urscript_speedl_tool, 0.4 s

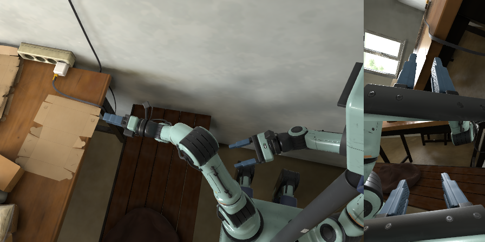R 174 1074 275, -93 29 -21, -21 1 98, 60. L -297 1097 431, -96 1 28, 5 99 13, 30. Camera 1103, -1 93 36, 100 2 0

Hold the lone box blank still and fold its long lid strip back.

speedl(in_tool([0.022, 0.010, 0.231, -0.10, 0.18, -0.05]), a=5) # right
rq_move(111) # right
speedl(in_tool([-0.002, 0.007, 0.063, 0.00, 0.00, 0.16]), a=5) # left
rq_move(174) # left
